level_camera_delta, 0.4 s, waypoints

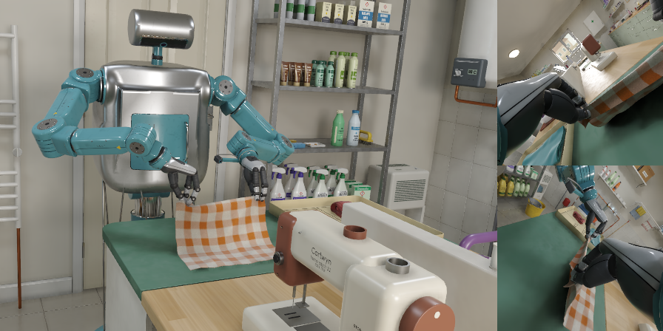R -147 425 1430, 15 99 7, 89 -17 42, 0, tips 14 40 125, 20 47 124, 4 51 126. L 60 427 1521, 19 89 -40, -39 45 80, 0, tips 16 -36 125, 21 -49 125, 4 -49 126. Base. Camera 1417, 2 21 98, 100 -7 0

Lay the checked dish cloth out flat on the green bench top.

R477556551498497505500t502512496i500495498m501496498 L476554547505500502500t501480493i499513494m501507496 B500500500
